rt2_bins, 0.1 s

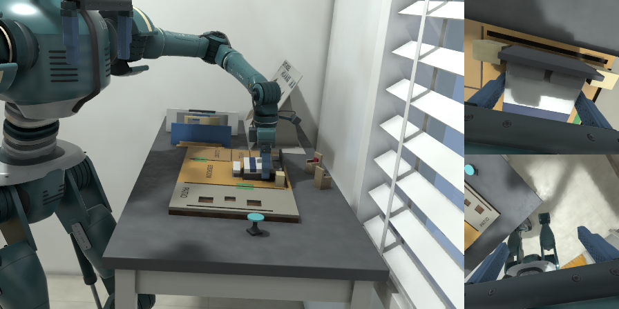R 316 -156 379, 0 0 -100, 0 -100 0, 110. L 398 396 43, 5 3 -100, 48 -88 0, 100. Base. Camera 915 -788 487, -44 84 -31, 87 48 7

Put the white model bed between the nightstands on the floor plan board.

0 128 128 128 128 128 128 0 127 128 128 128 128 128 49 128 128 128
